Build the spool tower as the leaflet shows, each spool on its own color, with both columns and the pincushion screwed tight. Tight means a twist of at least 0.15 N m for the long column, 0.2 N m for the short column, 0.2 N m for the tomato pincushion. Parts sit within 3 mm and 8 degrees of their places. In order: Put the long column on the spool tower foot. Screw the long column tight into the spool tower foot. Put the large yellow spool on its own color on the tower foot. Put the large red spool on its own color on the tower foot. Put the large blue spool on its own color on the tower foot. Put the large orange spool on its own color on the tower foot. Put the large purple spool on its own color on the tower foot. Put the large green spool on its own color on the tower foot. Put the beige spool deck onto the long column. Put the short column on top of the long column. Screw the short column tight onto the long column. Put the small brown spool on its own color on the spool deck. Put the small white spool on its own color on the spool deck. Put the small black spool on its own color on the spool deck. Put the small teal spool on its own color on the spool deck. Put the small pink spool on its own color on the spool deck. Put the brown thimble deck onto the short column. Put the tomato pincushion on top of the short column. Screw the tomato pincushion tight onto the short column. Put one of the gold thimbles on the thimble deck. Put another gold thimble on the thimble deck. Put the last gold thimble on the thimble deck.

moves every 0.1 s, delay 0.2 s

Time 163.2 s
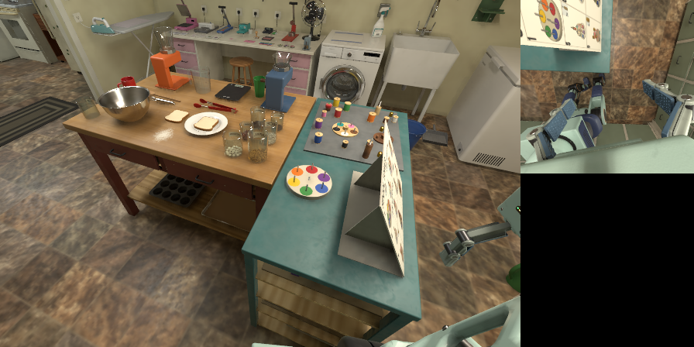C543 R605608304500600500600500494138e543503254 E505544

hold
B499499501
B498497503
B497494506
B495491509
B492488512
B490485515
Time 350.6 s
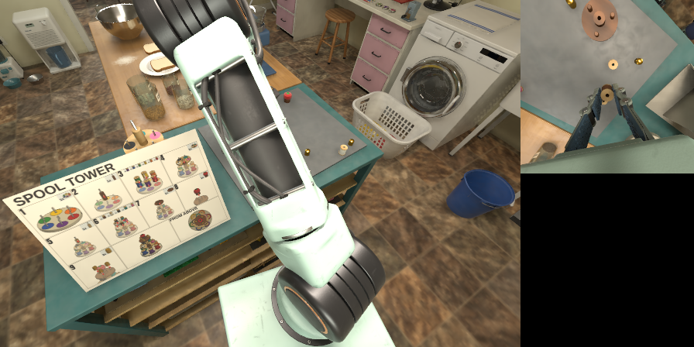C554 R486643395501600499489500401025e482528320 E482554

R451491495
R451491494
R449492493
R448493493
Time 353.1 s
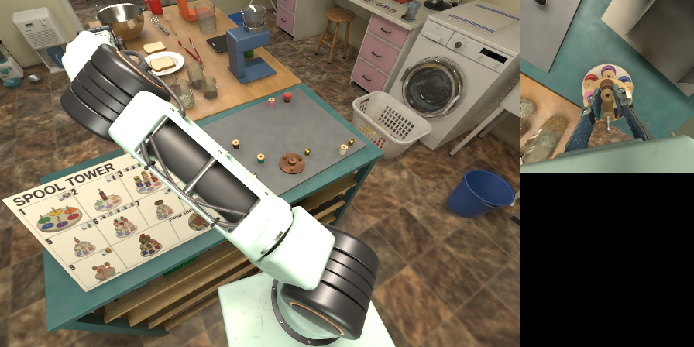C554 R411639384500600499488499401025e456549312 E482554

R500509500
R500505500
hold
hold
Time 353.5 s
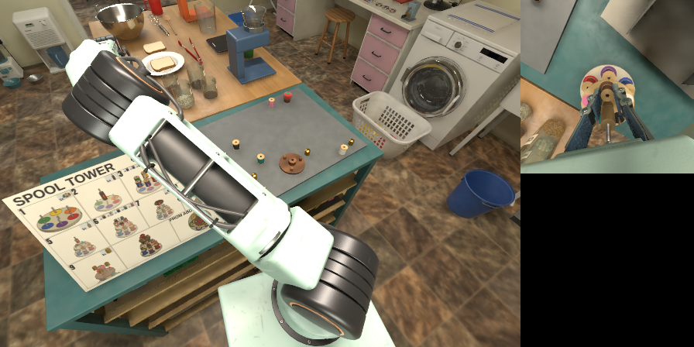C554 R411643384500600499488499401025e456550312 E482554

R500499500500500500515
R500497500500500500509
R500490500
R501483499
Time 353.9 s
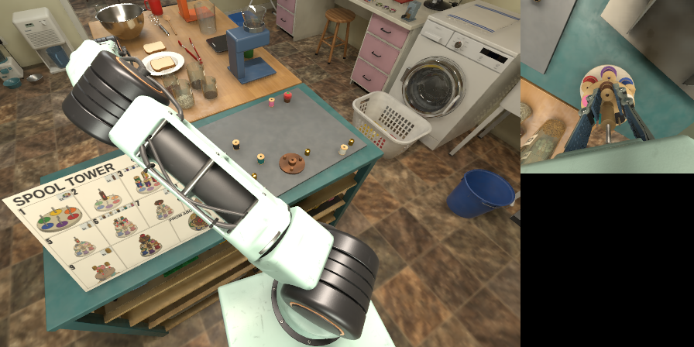C554 R411643384500600499488499401033e456550312 E482554

R503478499
R507478500500500500506
R521484502500499500500
R537490503500498499500
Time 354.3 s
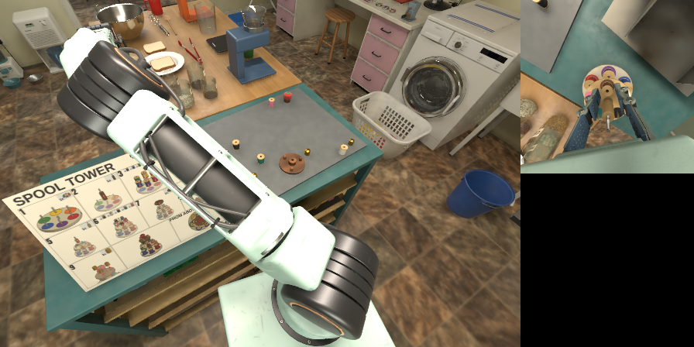C554 R412634384500600500488500401034e458546311 E482554

R548497504500496500500
R553503504500494500500
R553506503499492499500
R554506503499490499500
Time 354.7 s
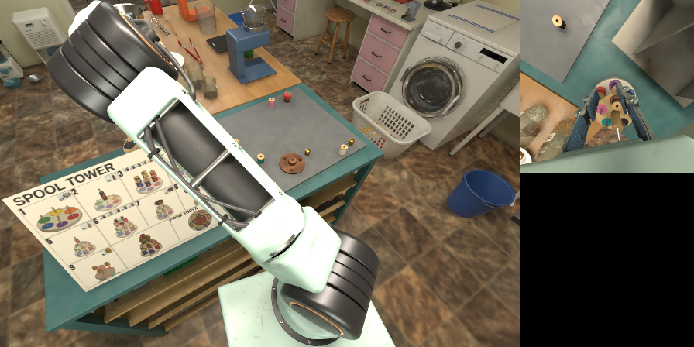C554 R428632386500600500493500400040e463537310 E482554

R553507504500489500500
R554508505500489500500
R555509505500489499500
R555508505500489499500e518492507
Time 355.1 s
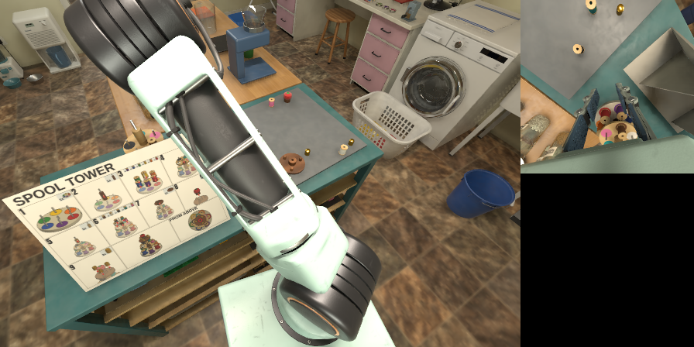C554 R455636388500600499511499401040e475527312 E482554

R555507504500489499500
R554506503500489499500
R553506503500488500500
R553506503500488500500
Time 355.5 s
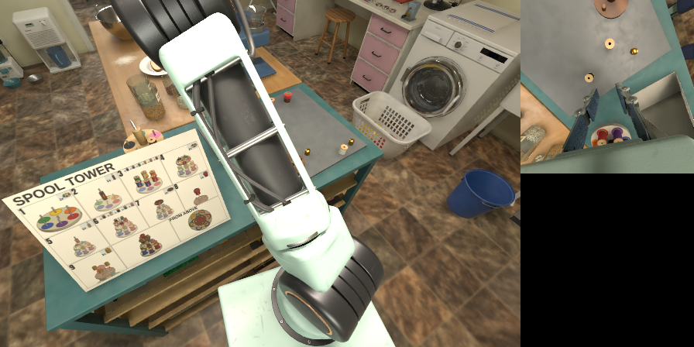C554 R479639390500600500527499404040e484523315 E482554

R552506504500489499500
R554507504500489499500
R553508505500489500500
R554508505500488500500
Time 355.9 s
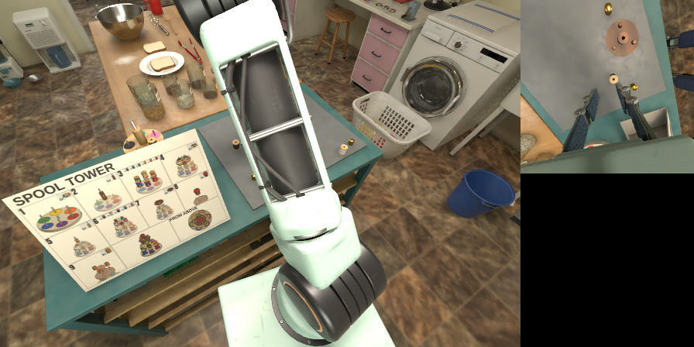C554 R500641392500600500542499409040e492522319 E482554

R553508505500488499500
R552507505500489499500
R552507505500489500500
R554508504500489500500
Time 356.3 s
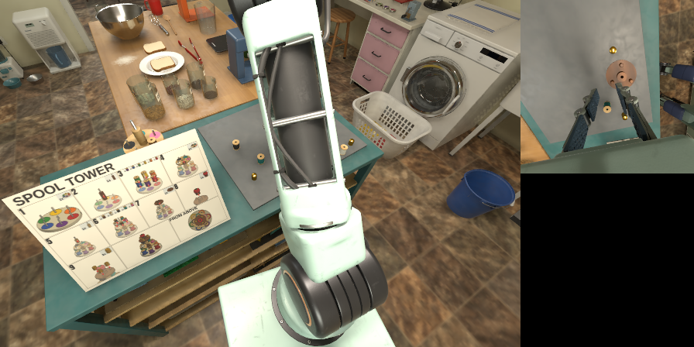C554 R523645395501600500558499418040e503522326 E482554

R555508504500489500500
R554508504501490500500
R554507504501491499500
R554508503500493499500
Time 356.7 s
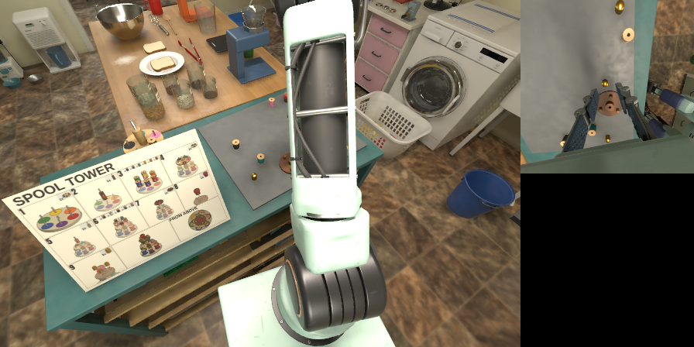C554 R547648397500600499571499429040e516526333 E482554

R550510503500495500500
R544512503501497500500e523516512
R528514502e514513510
R514514502
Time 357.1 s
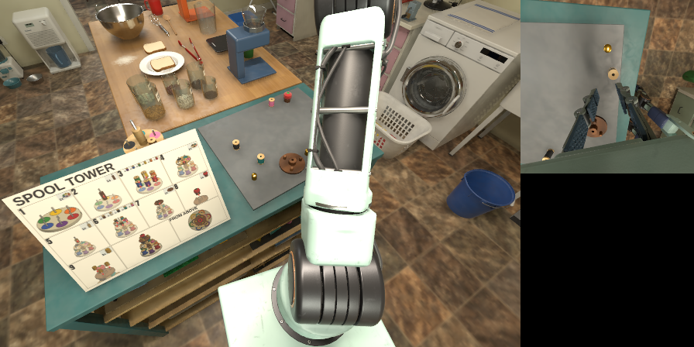C554 R570652399500600499577499436040e529531338 E482554

R504508501500500499500
R501502500
hold
R500500500
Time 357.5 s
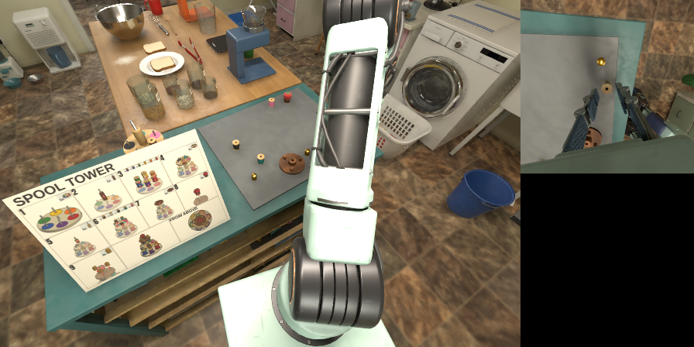C554 R576657399501600499578499437040e534536342 E482554

R500502500
R500510500
R500518500
R500519500
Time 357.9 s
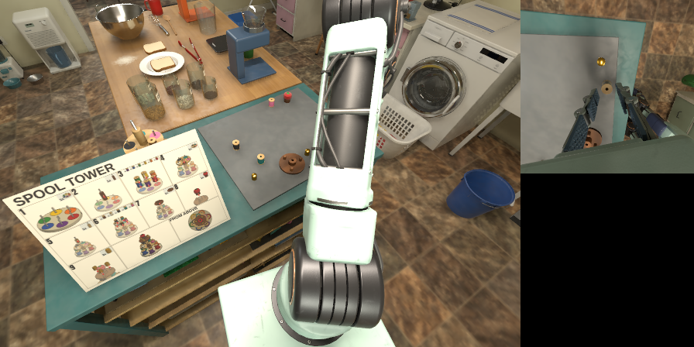C554 R576658400501600500578499437040e534536342 E482554

R500516500500500500477
R500510500
R500505500
hold
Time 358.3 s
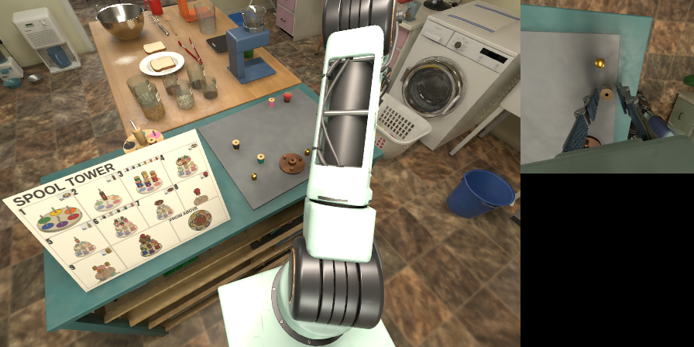C554 R576666399501600499578499437040e535540345 E482554

R500498500
R500491500
R498484500
R490481500
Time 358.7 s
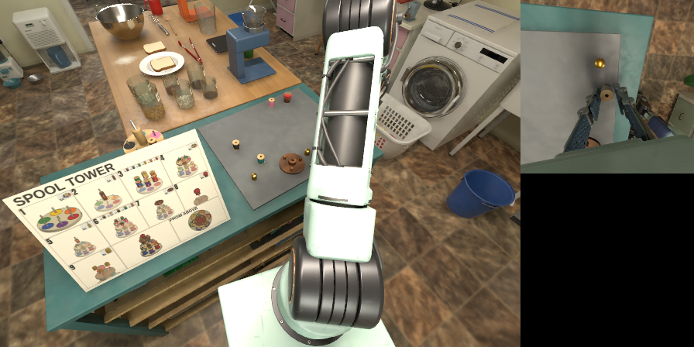C554 R576665399501600500578499437025e535540344 E482554

R483482500
R482486501500500500500
R484490501
R491496500
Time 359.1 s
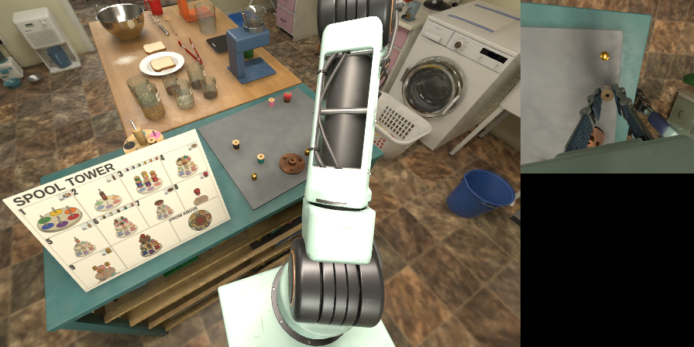C554 R571658400501600500578499437025e532536342 E482554

R497499500
hold
hold
R487496500
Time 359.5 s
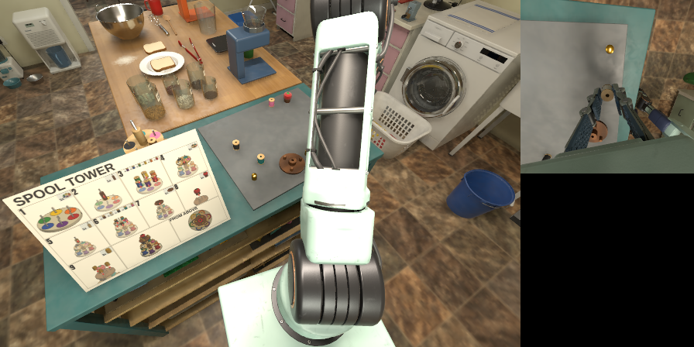C554 R567656400501600500578499437025e529534340 E482554

R473493500
R459489502
R451487503
R448487503
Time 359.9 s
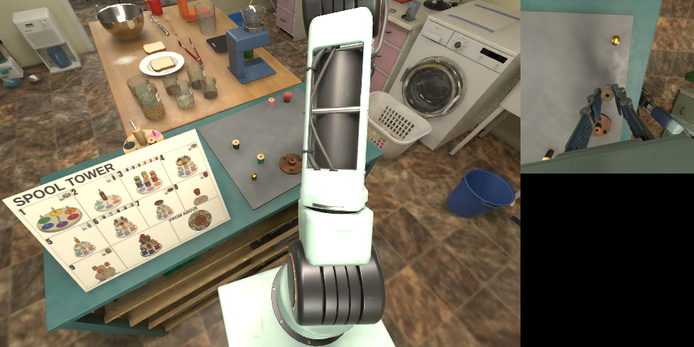C554 R560654399501600500578499437025e526532339 E482554

R448488502
R449489501
R447489501
R447490500
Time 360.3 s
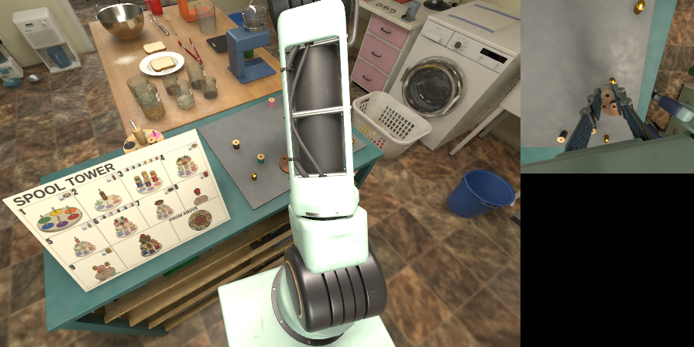C554 R537648400501600500578499437025e514527334 E482554

R448489500
R448489499
R449489498
R448490497
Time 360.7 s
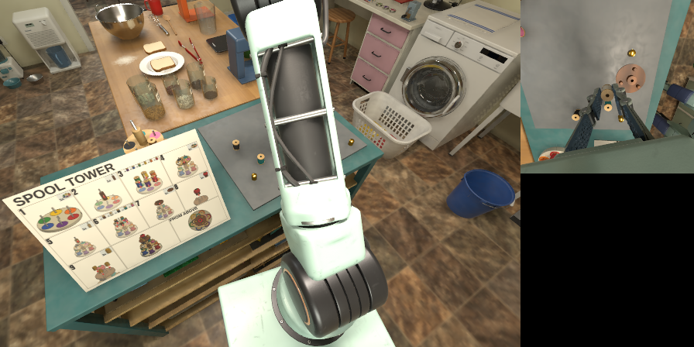C554 R513643400501600500578499437025e504524328 E482554

R448489496e477500488
R449489495
R450489494
R449488494
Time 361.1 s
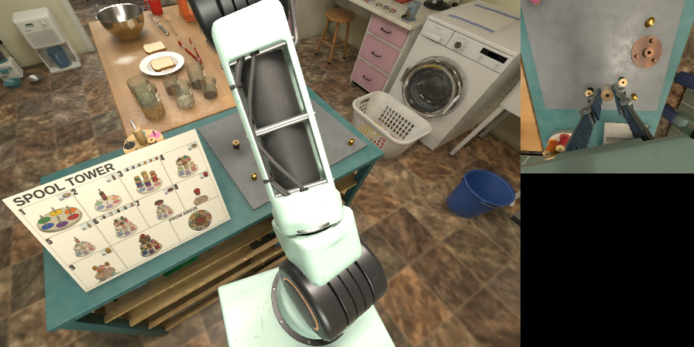C554 R491638398501600500578499437025e494524323 E482554

R448489493
R446490491
R448491489
R449490489
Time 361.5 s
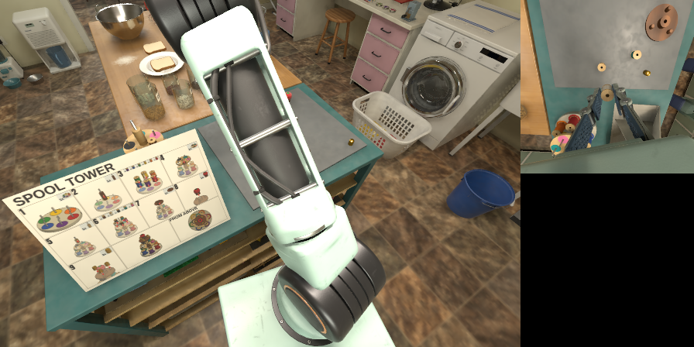C554 R467633394501600500578499437025e486524318 E482554

R448489489
R448489489
R448489488
R449489487
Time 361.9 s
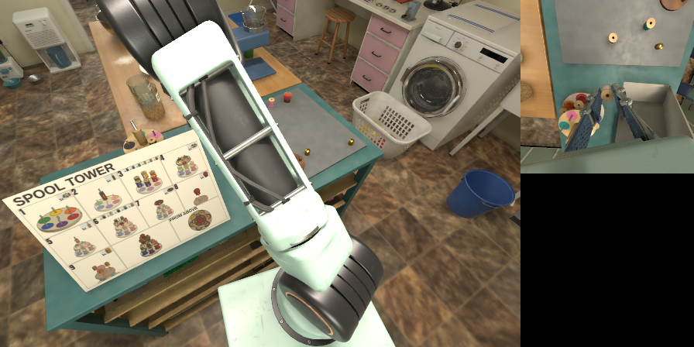C554 R445629389501600500578499437025e478527314 E482554

R451490486
R450493486
R449498486
R450505487
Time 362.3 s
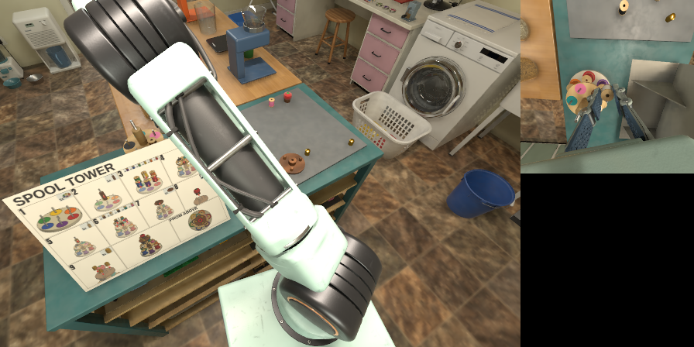C554 R422624383501600500578499437025e470532312 E482554

R455511490
R470519493
R484524496
R493521500
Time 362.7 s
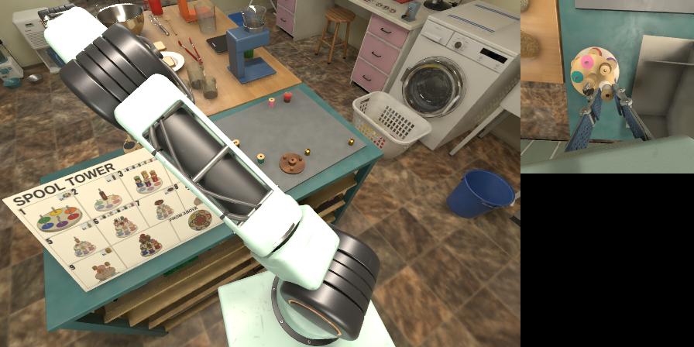C554 R402627377502600500578499437025e461543313 E482554

R498514501
R500507501
hold
hold
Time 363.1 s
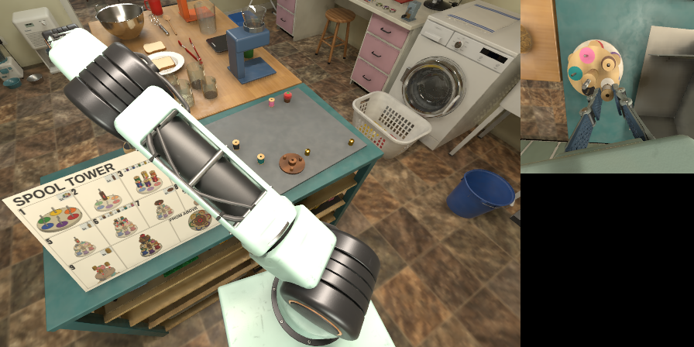C554 R399635377501600500578499437025e458548313 E482554

R500501499
R501504499
R501507499
R500509500
R500511500
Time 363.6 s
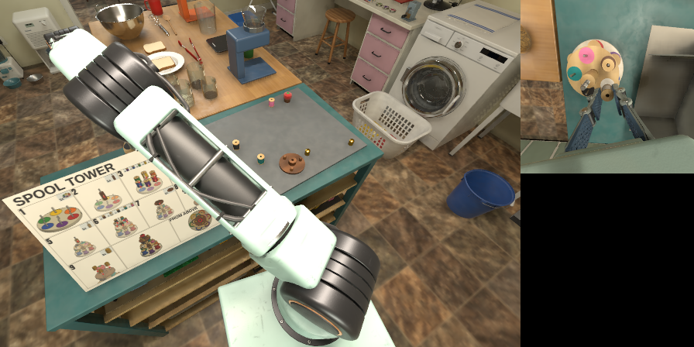C554 R400636377501600500578499437025e458548313 E482554

R500512500
R501511500
R501509500
R500505500
